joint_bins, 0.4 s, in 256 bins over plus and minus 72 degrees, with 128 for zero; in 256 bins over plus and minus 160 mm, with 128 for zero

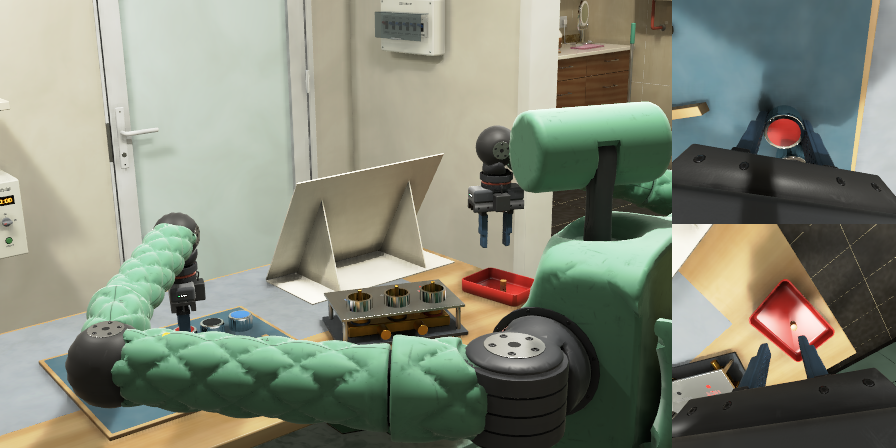R joints 117 97 -96 133 -78 107 84, 450 -520 122, 0 0 -100, -71 -71 0, 40. L joints 91 28 -87 89 91 -93 108, 847 41 22, 0 0 -100, 73 -68 0, 46. Torso joints 505. Camera -335 1214 737, 55 -79 -29, -83 -56 -3

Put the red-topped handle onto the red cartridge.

127 128 127 128 127 127 128 92 128 128 128 128 128 128 128 84 133
